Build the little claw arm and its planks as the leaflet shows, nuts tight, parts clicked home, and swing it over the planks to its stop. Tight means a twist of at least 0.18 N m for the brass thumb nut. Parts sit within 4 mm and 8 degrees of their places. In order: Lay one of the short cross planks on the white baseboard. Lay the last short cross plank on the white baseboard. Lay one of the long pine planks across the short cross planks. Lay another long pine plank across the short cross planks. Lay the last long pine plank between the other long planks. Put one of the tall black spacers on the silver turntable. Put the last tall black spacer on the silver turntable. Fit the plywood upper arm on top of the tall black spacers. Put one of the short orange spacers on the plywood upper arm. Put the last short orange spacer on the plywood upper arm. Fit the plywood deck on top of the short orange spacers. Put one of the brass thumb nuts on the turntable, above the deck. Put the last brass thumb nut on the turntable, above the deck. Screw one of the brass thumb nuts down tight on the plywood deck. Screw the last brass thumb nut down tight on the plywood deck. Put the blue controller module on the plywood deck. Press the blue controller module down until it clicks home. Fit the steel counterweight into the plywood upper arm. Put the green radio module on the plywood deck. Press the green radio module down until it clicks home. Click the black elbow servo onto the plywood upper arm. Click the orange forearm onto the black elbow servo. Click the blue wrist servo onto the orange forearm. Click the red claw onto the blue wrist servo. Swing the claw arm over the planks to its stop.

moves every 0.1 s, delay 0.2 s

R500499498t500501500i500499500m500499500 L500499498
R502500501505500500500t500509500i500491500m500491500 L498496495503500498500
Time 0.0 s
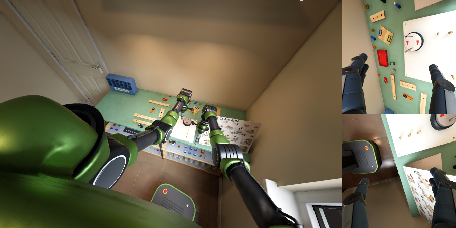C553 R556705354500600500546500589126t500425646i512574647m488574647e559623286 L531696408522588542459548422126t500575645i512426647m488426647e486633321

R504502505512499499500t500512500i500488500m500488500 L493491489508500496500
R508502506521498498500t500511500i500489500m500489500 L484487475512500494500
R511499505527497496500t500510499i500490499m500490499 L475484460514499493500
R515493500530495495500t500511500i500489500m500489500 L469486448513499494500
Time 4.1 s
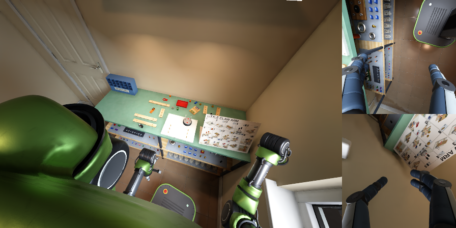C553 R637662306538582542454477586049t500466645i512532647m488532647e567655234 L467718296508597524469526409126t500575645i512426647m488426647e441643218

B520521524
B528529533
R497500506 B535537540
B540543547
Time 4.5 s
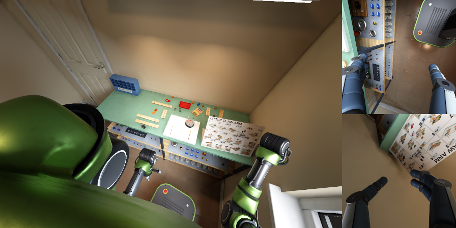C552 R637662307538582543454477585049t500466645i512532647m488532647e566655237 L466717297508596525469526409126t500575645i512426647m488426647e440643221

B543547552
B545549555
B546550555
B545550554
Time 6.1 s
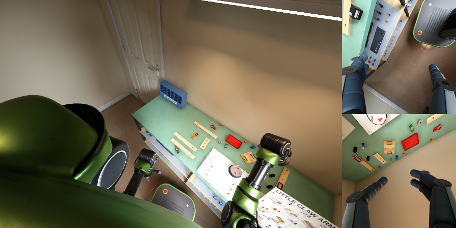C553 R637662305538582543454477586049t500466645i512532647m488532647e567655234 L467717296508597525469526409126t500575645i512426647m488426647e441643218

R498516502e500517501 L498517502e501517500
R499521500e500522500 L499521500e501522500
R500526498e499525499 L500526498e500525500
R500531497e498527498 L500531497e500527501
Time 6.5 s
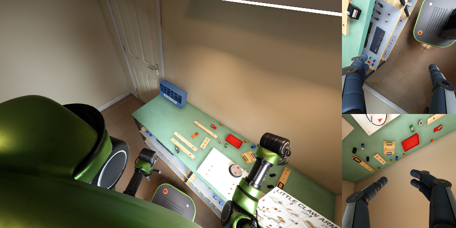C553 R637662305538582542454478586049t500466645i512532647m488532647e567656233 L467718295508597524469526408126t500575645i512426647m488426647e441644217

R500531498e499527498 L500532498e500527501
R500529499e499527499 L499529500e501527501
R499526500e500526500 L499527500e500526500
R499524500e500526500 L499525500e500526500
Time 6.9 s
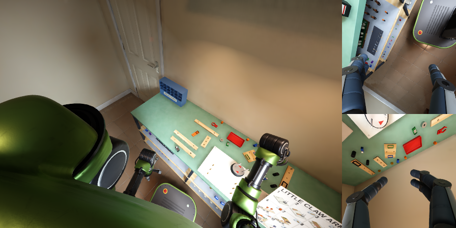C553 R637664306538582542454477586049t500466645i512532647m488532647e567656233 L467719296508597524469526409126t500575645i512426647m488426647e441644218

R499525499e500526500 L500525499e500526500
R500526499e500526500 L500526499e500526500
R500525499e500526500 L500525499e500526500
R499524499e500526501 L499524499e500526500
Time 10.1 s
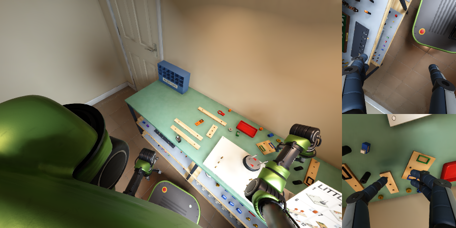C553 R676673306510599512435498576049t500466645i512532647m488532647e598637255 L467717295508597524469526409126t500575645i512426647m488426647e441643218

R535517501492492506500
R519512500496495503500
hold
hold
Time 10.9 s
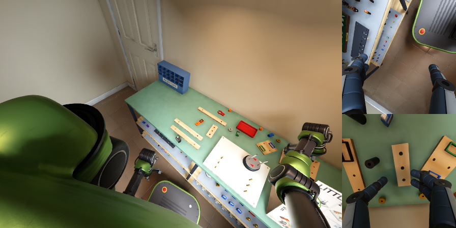C553 R690679306500600500427500568049t500466645i512532647m488532647e611622263 L467717295508597524469526409126t500575645i512426647m488426647e441643218

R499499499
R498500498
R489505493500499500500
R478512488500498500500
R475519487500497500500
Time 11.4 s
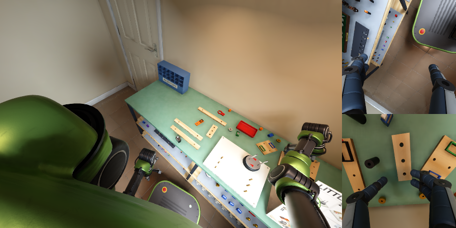C553 R690679306500600500427500568049t500466645i512532647m488532647e610623262 L467717295508597524469526409126t500575645i512426647m488426647e440643218

R480522490
R489521495
R495518498t500502500i500499500m500499500
R499511499t500504500i500497500m500497500
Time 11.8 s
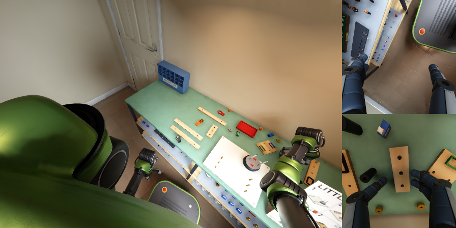C553 R683686303500600500425500566049t500466645i512532647m488532647e604631258 L467717295508597524469526409126t500575645i512426647m488426647e441643218

R500505498t500501500i500499500m500499500
hold
Rt500499500
Rt500503500i500496500m500496500
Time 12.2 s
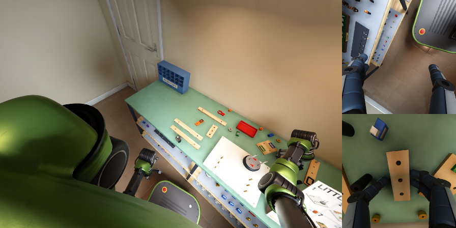C553 R683690302500600500425500566046t500468645i512531647m488531647e604631257 L467718295508597524469526409126t500575645i512426647m488426647e441643218

Rt500505500i500495500m500495500
hold
Rt500505500i500495500m500495500
Rt500505500i500495500m500495500
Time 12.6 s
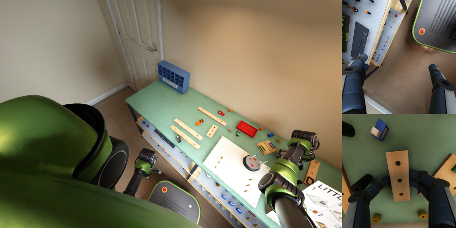C553 R683690302500600500425500566039t500472645i512528647m488528647e604631257 L467718295508597524469526409126t500575645i512426647m488426647e441643218

Rt500501500i500499500m500499500
Rt500506498i500495498m500495498
Rt500513496i500490497m500490497
Rt500518494i500485496m500485496
hold
Rt500517494i500485496m500485496
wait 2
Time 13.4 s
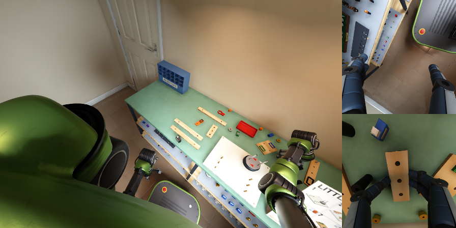C553 R683690302500600500425500566034t500475645i512526646m488526646e604631257 L467718295508597524469526409126t500575645i512426647m488426647e441643218

R500484499
R500467499
R500448500
R499439500
R498434500
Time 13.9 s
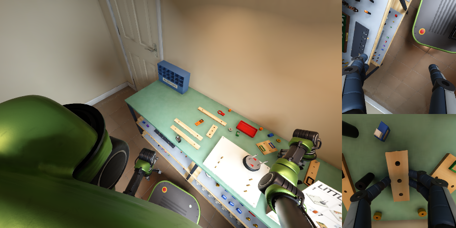C553 R683684302500600500425500566034t500475645i512526646m488526646e604631257 L467717295508597524469526409126t500575645i512426647m488426647e440643218

R498432500
R499432500
R499434499
R499443499
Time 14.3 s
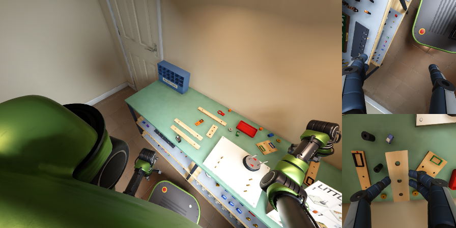C553 R683661302501600500425500566034t500475645i512526646m488526646e607628260 L467717295508597524469526409126t500575645i512426647m488426647e441643218

R499455499
R499472499
hold
hold
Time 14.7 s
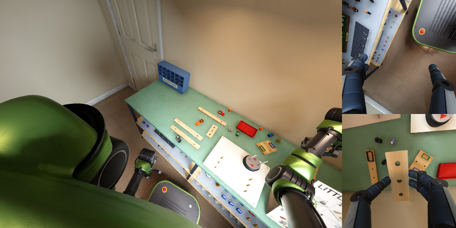C553 R683645302500600500425500566034t500475645i512526646m488526646e610624262 L467718295508597524469526409126t500575645i512426647m488426647e441643218

hold
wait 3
R498498501
hold
hold
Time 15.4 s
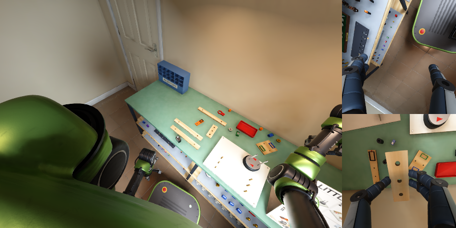C553 R683641302500600500425500566034t500475645i512526646m488526646e610622263 L467717295508597524469526409126t500575645i512426647m488426647e441643218

hold
hold
B500503499
B498509497
B495518493
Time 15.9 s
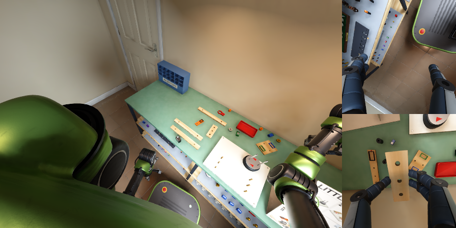C553 R683641302500600500425500566034t500475645i512526646m488526646e610622263 L467717295508597524469526409126t500575645i512426647m488426647e440643218

B492528488
B489538484
B487547481
B485554479
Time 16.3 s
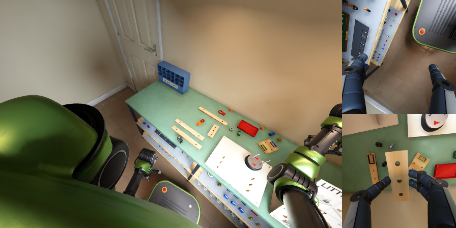C553 R682641302500600500425500566034t500475645i512526646m488526646e606622263 L466717295508597525469526409126t500575645i512426647m488426647e437643218

B484559476
B483563474
B482567473
L499500500 B482569473
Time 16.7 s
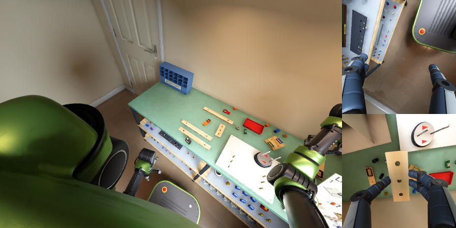C553 R682641302500600500425500566034t500475645i512526646m488526646e610622263 L467718295508597524469526409126t500575645i512426647m488426647e441643218

B482568473
B482566473
B483564474
B484560476
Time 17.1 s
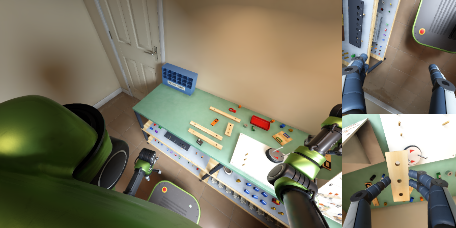C553 R683641302500600500425500566034t500475645i512526646m488526646e608622263 L467718295508597524469526409126t500575645i512426647m488426647e438643219

B486553478
B487545481
B490537485
B492529489
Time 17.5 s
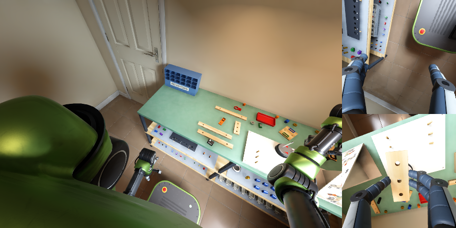C553 R683641302500600500425501566034t500475645i512526646m488526646e610622263 L468718295509597524469526409126t500575645i512426647m488426647e440643218

B495519492
B497509496
hold
hold
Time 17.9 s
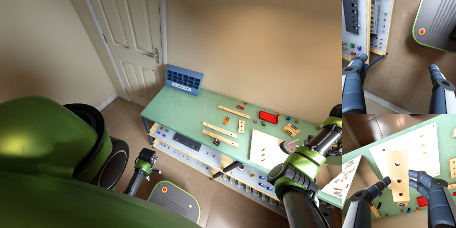C553 R683641302500600500425501566034t500475645i512526646m488526646e611622263 L468718295509597524469526408126t500575645i512426647m488426647e442643217

hold
hold
hold
hold
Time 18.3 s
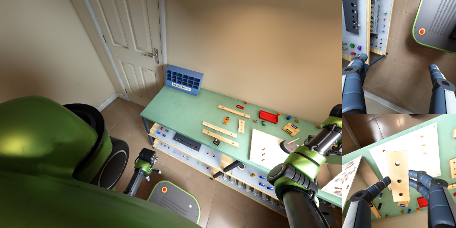C553 R682641302500600500425500566034t500475645i512526646m488526646e610622263 L466717295508597524469526409126t500575645i512426647m488426647e440643218

hold
hold
R502512493500497500500
R505525485500494500500
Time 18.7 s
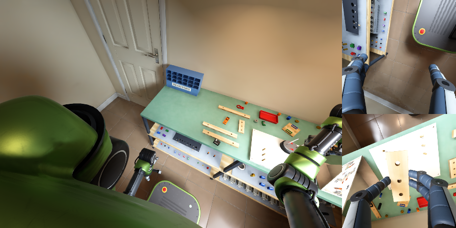C553 R683641302500600500425500566034t500475645i512526646m488526646e610622263 L467718295508597524469526409126t500575645i512426647m488426647e441643218

R508540477500491500500
R511547473501489500500
R512552472501488500500
R511552473501487500500
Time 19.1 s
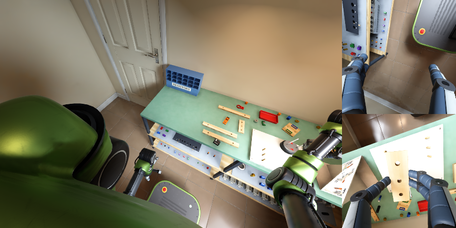C553 R685650297500600500420500561034t500475645i512526646m488526646e608628257 L467718295508597524469526409126t500575645i512426647m488426647e441643217

R509547478501489499500
R506537483501492499500
R503522491
R500510495
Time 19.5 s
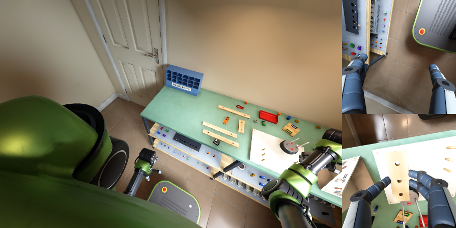C553 R689668289499600501413499549034t500475645i512526646m488526646e605635249 L467718296508597524469526409126t500575645i512426647m488426647e441643218

hold
hold
R499498500
hold
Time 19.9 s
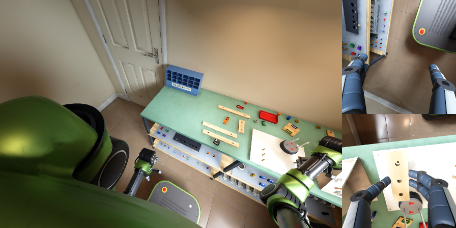C553 R689672287500600501412499547034t500475645i512526646m488526646e604636248 L467718295508597524469526409126t500575645i512426647m488426647e441643218

hold
hold
R500498499
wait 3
R499502502499500500500
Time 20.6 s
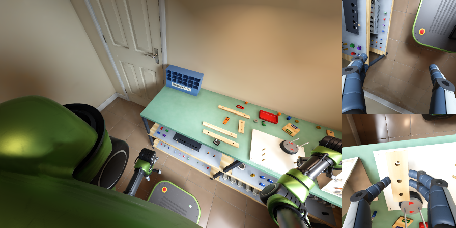C553 R690672287500600501412500547034t500475645i512526646m488526646e604636248 L467718296508597524469526409126t500575645i512426647m488426647e441643218

R500506503
R500509503
R499509501499500500500
R499508500
R499506500
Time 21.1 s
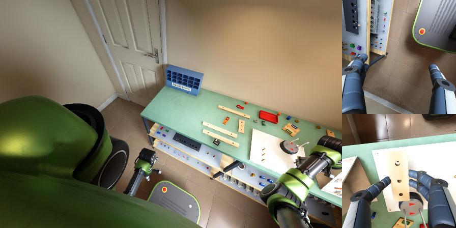C553 R690674288500600500412500547034t500475645i512526646m488526646e605636249 L467718295508597524469526409126t500575645i512426647m488426647e441643218

R499504499
hold
hold
hold
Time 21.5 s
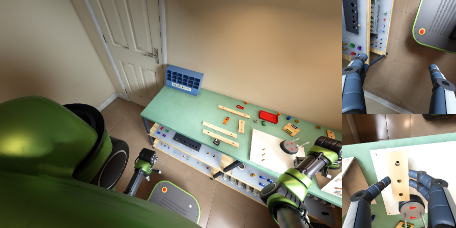C553 R690677288500600499412500547034t500475645i512526646m488526646e604636249 L467718295508597524469526409126t500575645i512426647m488426647e441643218

R499499500
R499501500
R499503500
R499505500
R499505499
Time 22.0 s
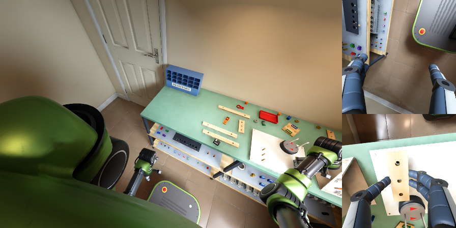C553 R690677288500600499412500547034t500475645i512526646m488526646e604636249 L467718295508597524469526409126t500575645i512426647m488426647e441643218

R499505499
R499505499
R498506499
R498506499
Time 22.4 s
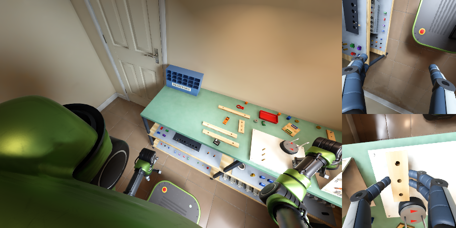C553 R690679288500600499412500547034t500475645i512526646m488526646e604636249 L467718295508597524469526409126t500575645i512426647m488426647e441643218

R499506499
R499506499
R499506499
R499506499
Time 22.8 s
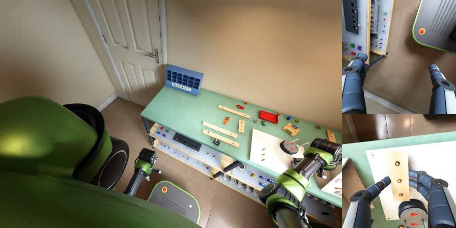C553 R690682288500600499412500547034t500475645i512526646m488526646e604637248 L467718295508597524469526409126t500575645i512426647m488426647e441643218

R499506499
R499506499
R499506499
R498506499
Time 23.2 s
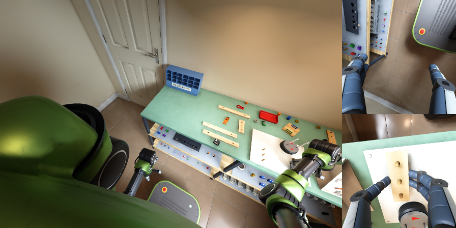C553 R690684288500600499412500547034t500475645i512526646m488526646e604637248 L467718295508597524469526409126t500575645i512426647m488426647e441643218

hold
hold
hold
R499499499
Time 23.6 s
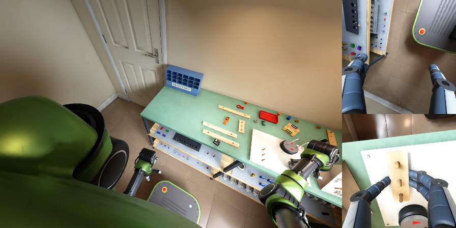C553 R690686288500600500412500547034t500475645i512526646m488526646e603637248 L467718295508597524469526409126t500575645i512426647m488426647e441643218

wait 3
Rt500510498i500491498m500491498
Rt500502500i500498500m500498500
Rt500499500i500501500m500501500
Rt500498500i500503500m500503500
Rt500497500i500504500m500504500
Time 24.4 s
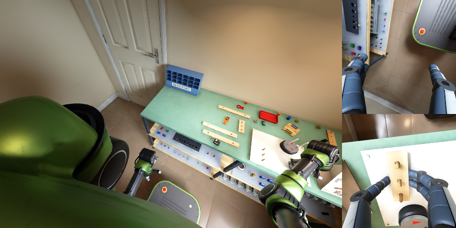C553 R690686288500600499412500547038t500473645i512527647m488528646e603637248 L467718295508597524469526409126t500575645i512426647m488426647e441643218

R499499500t500495500i500505500m500505500
Rt500494500i500506500m500506500
Ri500505500m500506500
Ri500504500
Ri500503500m500503500
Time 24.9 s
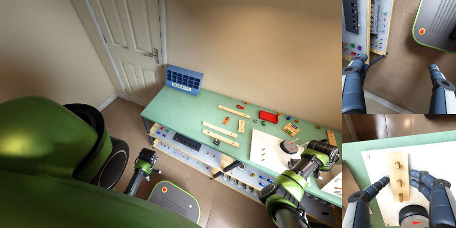C553 R690686288500600499412500547048t500468645i512532646m488532646e603637248 L467718296508597524469526409126t500575645i512426647m488426647e441643218

R499494500t500496500i500507500m500507500
R497482502500499499500i500505500m500505500
R495470505501498499500i500501500m500502500
R492465509m500498500
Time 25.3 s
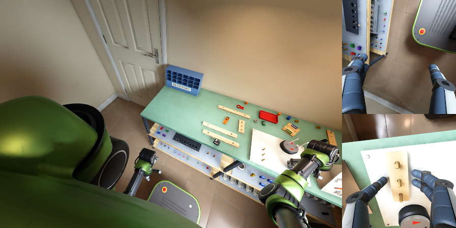C553 R690685288500600499412500547056t500465645i512537646m488538646e603637248 L467718296508597524469526409126t500575645i512426647m488426647e441643218

R492470510500498500500
R494481508
hold
hold
